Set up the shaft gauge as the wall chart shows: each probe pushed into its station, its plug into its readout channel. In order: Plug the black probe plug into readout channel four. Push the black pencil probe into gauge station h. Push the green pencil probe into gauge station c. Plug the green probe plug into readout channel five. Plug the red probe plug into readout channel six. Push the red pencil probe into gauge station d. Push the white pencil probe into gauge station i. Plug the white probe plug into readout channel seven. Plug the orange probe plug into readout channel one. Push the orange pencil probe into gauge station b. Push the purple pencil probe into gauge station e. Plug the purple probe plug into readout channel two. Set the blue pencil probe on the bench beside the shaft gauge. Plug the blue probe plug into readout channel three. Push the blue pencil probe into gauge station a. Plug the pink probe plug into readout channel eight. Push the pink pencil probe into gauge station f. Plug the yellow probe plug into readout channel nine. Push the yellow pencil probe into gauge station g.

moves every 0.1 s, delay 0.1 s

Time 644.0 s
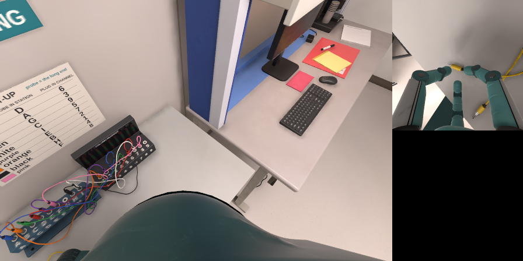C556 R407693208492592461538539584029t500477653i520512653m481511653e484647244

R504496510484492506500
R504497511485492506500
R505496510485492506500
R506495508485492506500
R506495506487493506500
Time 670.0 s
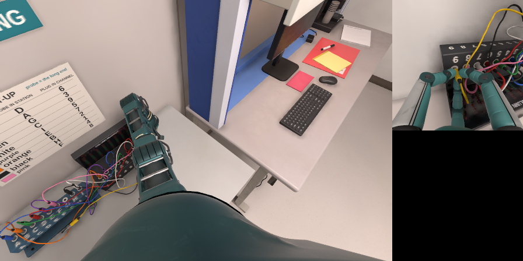C557 R437686362467594491410466473007t500488652i510506652m489506652e468617303

hold
hold
R499503500
R500507499
R500510498
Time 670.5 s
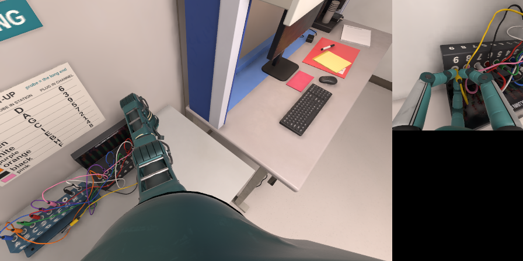C556 R437686362467594491410466473006t500489651i509505652m489506652e468616304

R500513499
R500516499499500499500
R499517499
R499514499
hold
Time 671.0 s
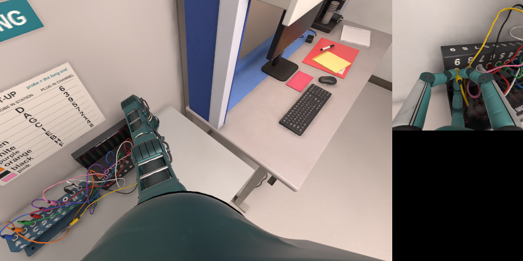C556 R436688364467594491410466473006t500489651i509505652m489506651e467615306

hold
R499511499
R499507499
R499505499
R500502499
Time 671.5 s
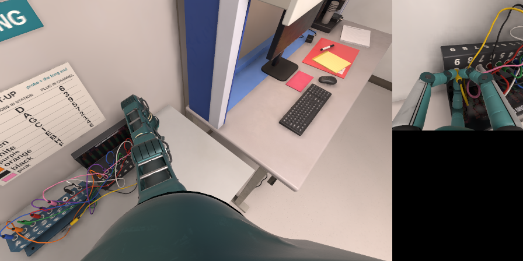C556 R437688363467594491410466473006t500489651i509505652m489506651e467616305

R500501499
R500500499
R500499499
hold
hold
hold
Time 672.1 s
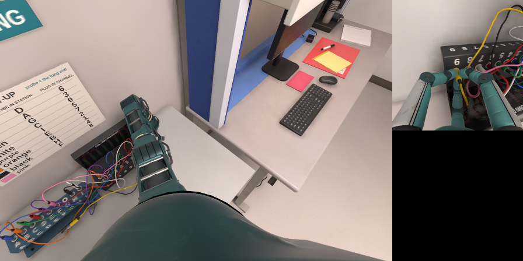C557 R437687362468594491410466473006t500489651i509505652m489506652e468616303

Rt500515492i480488487m520489487
R500500500t500501500i499500500m501500500
Rt500499500i501500500m499500500
Rt500499499i501500499
Rt500499499i501500499m499500499
Rt500498499i501501499m499501499
R500499500t500493500i507504500m495503500
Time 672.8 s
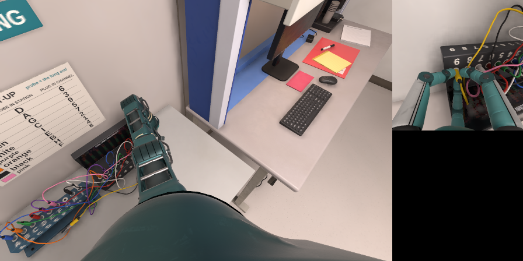C557 R437687362467594490410466473012t500486651i512507652m487508652e468616304

R501496500t500492501
R503489500t500496501i505503500
R504483501
R504480501
R504480502
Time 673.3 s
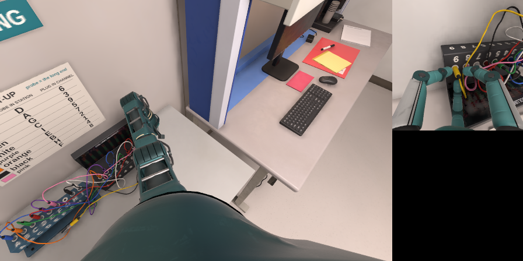C556 R438683362467594491410466473025t500479652i518511652m482510652e469617303

R504485502
R502491501
R501496500
hold
hold
